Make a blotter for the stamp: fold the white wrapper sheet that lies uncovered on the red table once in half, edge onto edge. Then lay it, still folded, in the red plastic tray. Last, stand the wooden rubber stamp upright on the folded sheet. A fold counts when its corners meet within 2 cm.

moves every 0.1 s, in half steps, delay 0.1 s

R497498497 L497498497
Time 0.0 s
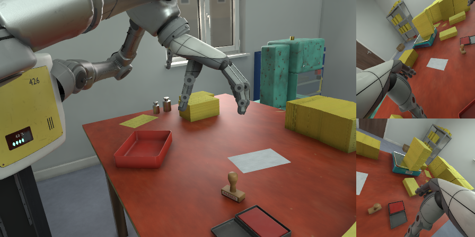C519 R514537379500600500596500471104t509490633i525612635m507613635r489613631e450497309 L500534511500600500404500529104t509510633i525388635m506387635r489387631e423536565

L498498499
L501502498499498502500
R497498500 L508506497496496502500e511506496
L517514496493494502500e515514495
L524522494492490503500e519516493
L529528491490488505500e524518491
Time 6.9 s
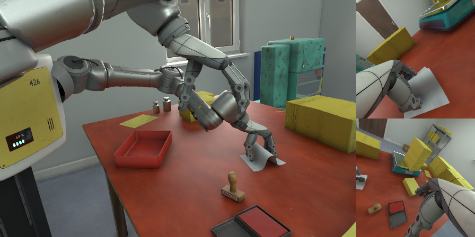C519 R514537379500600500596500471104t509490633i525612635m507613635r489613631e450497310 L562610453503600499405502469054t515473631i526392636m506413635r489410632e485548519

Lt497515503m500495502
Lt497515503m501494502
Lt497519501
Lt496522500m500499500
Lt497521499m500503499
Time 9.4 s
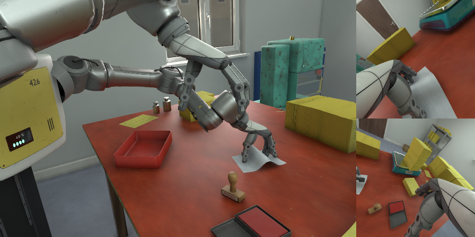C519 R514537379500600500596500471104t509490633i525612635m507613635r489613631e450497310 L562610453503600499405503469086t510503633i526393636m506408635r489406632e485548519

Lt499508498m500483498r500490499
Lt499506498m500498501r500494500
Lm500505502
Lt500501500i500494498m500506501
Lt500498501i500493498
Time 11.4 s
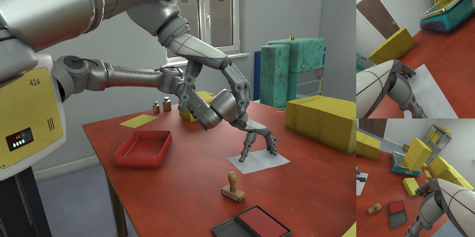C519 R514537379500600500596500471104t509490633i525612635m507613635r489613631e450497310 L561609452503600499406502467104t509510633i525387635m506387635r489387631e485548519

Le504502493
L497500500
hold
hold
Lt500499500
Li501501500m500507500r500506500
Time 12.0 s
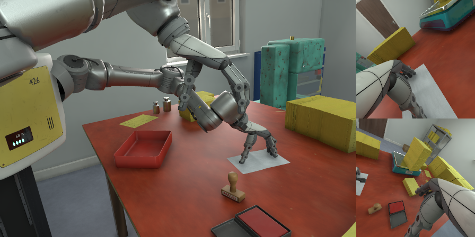C519 R514537379500600500596500471104t509490633i525612635m507613635r489613631e450497309 L561610452503600499406502467104t509511633i525387635m506387635r489387631e485548518

Lt500497500i501503500m500515501r500510501
Lt500501500i501504501m500514501r500510501
Lt500503499i500506501m500511500r500508500
Li500506501m500513499r500506499
Lt501493501m500513499r500504499
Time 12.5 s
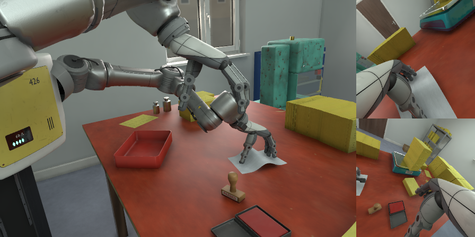C519 R514537379500600500596500471104t509490633i525612635m507613635r489613631e450497309 L561610452503600499406503467096t509511633i525394636m506403635r489400632e485548518

Lt502486502i500504500
Lt502485502i500504500m500500501
Lt502488501i500504500m500493501
Li500504499m500491500
L498500499501498498500t502489499m500494500
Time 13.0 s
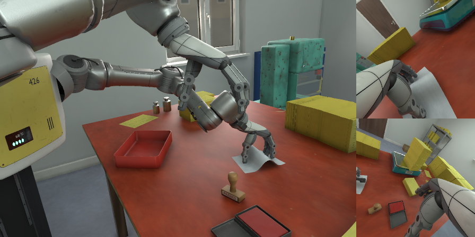C519 R514537379500600500596500471104t509490633i525612635m507613635r489613631e450497310 L561610452503600499406502467078t511498634i525401636m506408635r489403631e486548518

Lt502487499m500497500
Lt502488498
Lt501494500
Lt500502501
Lt498511502
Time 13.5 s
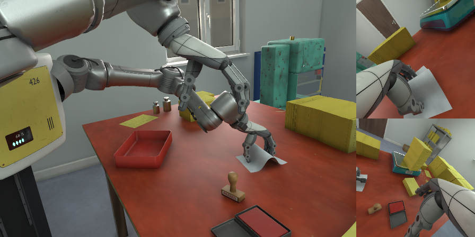C519 R514537379500600500596500471104t509490633i525612635m507613635r489613631e450497310 L561610452503600499406502466066t513486632i525403635m506404635r489403631e486548518

Lt498514501
Lt497516500
Lt498516498
Lt499509498
Lt501496500
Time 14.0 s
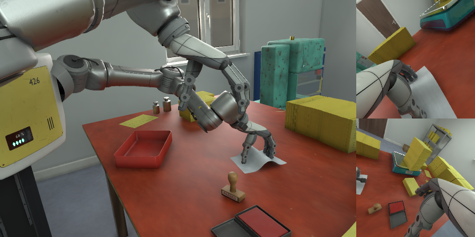C519 R514537379500600500596500471104t509490633i525612635m507613635r489613631e450497310 L561610452503600499406502466086t509506633i525403635m506404635r489403631e486548518

Lt502489501
L496500499t502490501
L493500499t502486500
L490500496t503482500
L488500495t503481500
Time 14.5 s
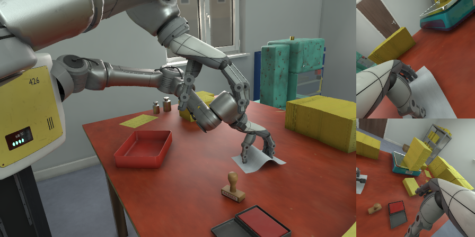C519 R514537379500600500596500471104t509490633i525612635m507613635r489613631e450497310 L560610451503600499406502467075t511495633i525403635m506404635r489403631e486548518

L487500497
L486502495t500497501
L486502495t498510501
L488502495t496523500
L490502496t496526499
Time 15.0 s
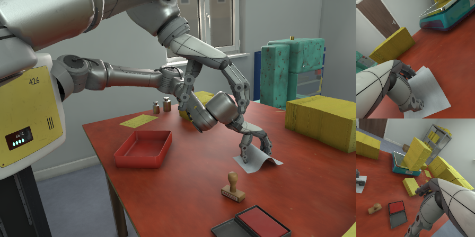C519 R514537379500600500596500471104t509490633i525612635m507613635r489613631e450497310 L557609450503600499406502466065t513485634i525403635m506404635r489403631e485548519

Lt496523497
Lt499509498
Lt501495500
Lt502488501
Lt501494501i500505500m500503500r500504500
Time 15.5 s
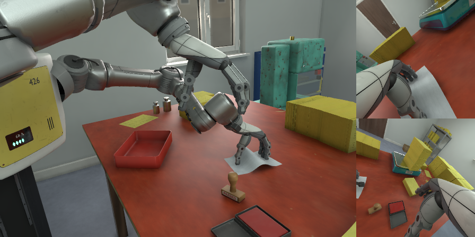C519 R514537379500600500596500471104t509490633i525612635m507613635r489613631e450497310 L556610450503600499406503466085t510505633i525403635m506404635r489403631e485548519

L496500499t501495501i500507501m500505500r500505500
L494500498t501493500i500507500m500505500r500506500
L491500498t502490500i500505500m500505500r500505500
L491500498t502488500m500504500r500504500
L493500496t500493501i499503500m500501500r500504500
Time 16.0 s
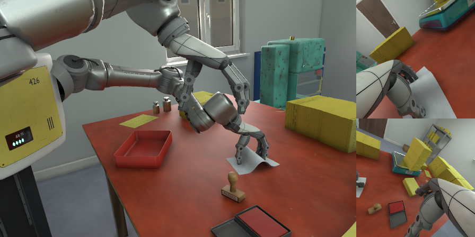C519 R514537379500600500596500471104t509490633i525612635m507613635r489613631e450497310 L555610450503600499406502467068t511495633i525412635m506410635r489410631e485548519

L493500496t501481500i499512499m500506499r500506500
L491500498t502469496i499519497m500510498r500507500
L491500498t502469494i499517497m500511498r500507500
L493500496t501483496i499512498m500510499r500508500
L493498496t498500501i500505501m500508501r500509500
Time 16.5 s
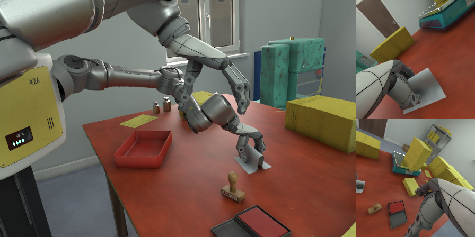C519 R514537379500600500596500471104t509490633i525612635m507613635r489613631e450497310 L554610449503600499406503467019t517462630i524432632m506422633r489420631e484549520

L491496498t497507503i501501502r500510500
Lt498507503m500503501r500509500
Li500501501m500503501r500508500
Lt499503501i500501501r500506500
Lm500503500r500504500
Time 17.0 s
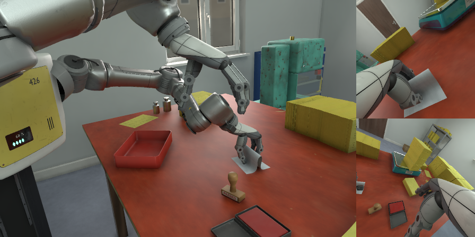C519 R514537379500600500596500471104t509490633i525612635m507613635r489613631e450497310 L553610449503600499406503466020t516468633i524435635m506430635r489434631e484549520

Li500501500r500503500
Lm500502500r500503500
Lt500495499i500504499m500503499
L496496499t501484496i499510497m500506498
L496492499t503473490i498516494m500509497
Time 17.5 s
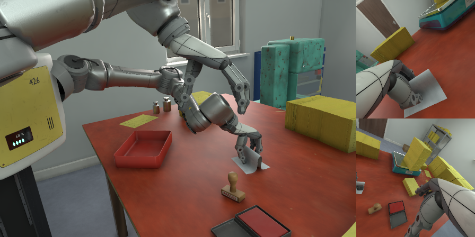C519 R514537379500600500596500471104t509490633i525612635m507613635r489613631e450497310 L553610449503600499406503466014t516467633i524438634m506434634r489439631e484549520

L497490497t502474490i498515494m500509497r500502500
L498488499499500502500t501480491i498512495r500503500
L498488499499500504500t501481492i498514495m500505499r500503500
L498488499499500504500t501483493i498514495r500503500
L498486499498500506500t501486495i498512496m500504500r500503500
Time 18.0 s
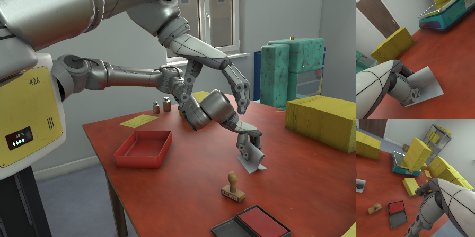C519 R514537379500600500596500471104t509490633i525612635m507613635r489613631e450497310 L552608449501600498406501467000t518456631i524443634m507442633r489442631e484548520

L500484500496500510500t500491497i499510497m500502500r500504500
L502482501498500514500t500495499i499507498m500501500
L504478501499500520500t499497500i500506499m500500501r500503500e513474488
L506474502493500526500t499499500i499504499
L504470501491500529500t499500501i500503500r500502500
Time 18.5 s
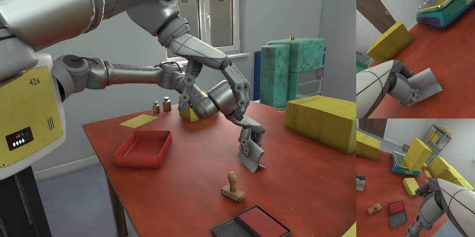C519 R514537379500600500596500471104t509490633i525612635m507613635r489613631e450497310 L553604449487599496407487467000t517458633i525444635m507443634r489446632e486544519

L503474500490502526500t499501501r500502500
L501482498493502520500i500502500
L500490500496500510500
Lm500501501
L497496500t499500500
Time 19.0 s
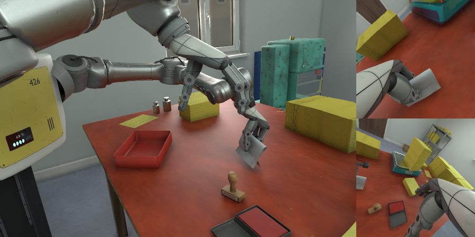C519 R514537379500600500596500471104t509490633i525612635m507613635r489613631e450497310 L553599449470595489411468469000t517460634i525445636m507443634r489448632e488539517

hold
L498498499498500506500
L500500500494500519500
L504502501492500527500
L504502501489500530500
L504504501488500532500
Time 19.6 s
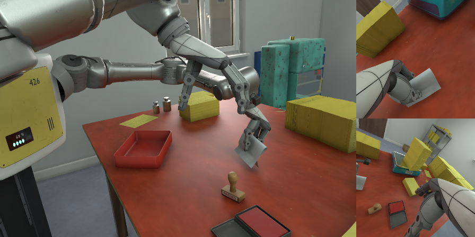C519 R514537379500600500596500471104t509490633i525612635m507613635r489613631e450497310 L553599449458590486415456470000t517461634i525446635m507444635r489448632e489539514

L506508502489500530500
L509510502493500520500
L514510502
L517510505504500493500
L519512506508500478500
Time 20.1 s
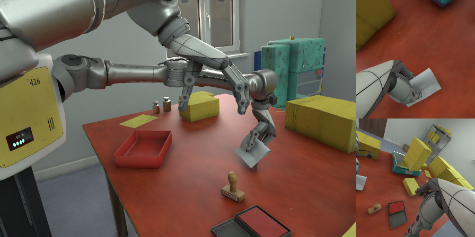C519 R514537379500600500596500471104t509490633i525612635m507613635r489613631e450497310 L555602450440577479427436474000t517461634i525446635m507444635r489448632e493541507

L518512507511500470500
L516510506512500465500
L513510503512500465500
L509508502512500465500e490506518
L504506501511500470500e492502515
